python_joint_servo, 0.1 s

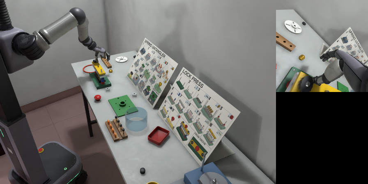R joints 117 17 32 96 74 60 -53, 555 -143 127, 2 -4 -100, 71 -71 4, 58, tips 6 5 104, 20 75 105, 6 76 105, -8 34 55. Torso joints 811. Base. Camera -506 -1245 887, 66 50 -57, 59 -81 -2
arm.servo_j([2.034, 0.297, 0.559, 1.679, 1.298, 1.039, -0.926])
arm.gripper.move(0.058)
arm.move_thumb(0.006, 0.005, 0.104)
arm.move_index(0.020, 0.075, 0.105)
arm.move_middle(0.006, 0.076, 0.105)
arm.move_ring(-0.008, 0.034, 0.055)
torso.move(0.811)
base.move(0.000, 0.000, 0.000)

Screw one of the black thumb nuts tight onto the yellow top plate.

arm.servo_j([2.046, 0.299, 0.556, 1.712, 1.288, 1.046, -0.901])
arm.gripper.move(0.063)
arm.move_thumb(0.010, 0.000, 0.104)
arm.move_ring(-0.008, 0.034, 0.056)
